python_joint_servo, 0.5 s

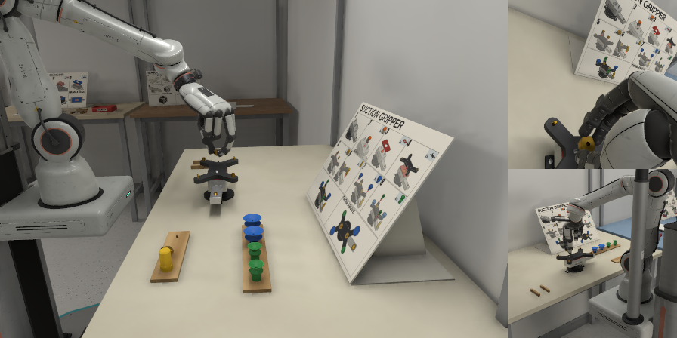R joints -17 -18 135 -53 51 59, 484 40 983, 0 0 -100, 86 -51 0, 16, tips 22 47 176, 34 84 178, 9 84 177, -15 61 79, -31 60 72. Torso joints 455. Base. Camera 559 -977 1253, 3 95 -31, 100 -4 -2
arm.servo_j([-0.290, -0.319, 2.356, -0.925, 0.883, 1.024])
arm.gripper.move(0.016)
arm.move_thumb(0.022, 0.047, 0.176)
arm.move_index(0.034, 0.084, 0.178)
arm.move_middle(0.009, 0.084, 0.177)
arm.move_ring(-0.015, 0.061, 0.079)
arm.move_little(-0.031, 0.060, 0.072)
torso.move(0.455)
base.move(0.000, 0.000, 0.000)

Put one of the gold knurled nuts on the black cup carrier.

arm.servo_j([-0.307, -0.284, 2.380, -0.976, 0.866, 1.137])
arm.gripper.move(0.001)
arm.move_thumb(0.023, 0.061, 0.172)
arm.move_index(0.033, 0.077, 0.176)
arm.move_middle(0.008, 0.077, 0.175)
arm.move_ring(-0.015, 0.062, 0.079)
arm.move_little(-0.030, 0.059, 0.073)
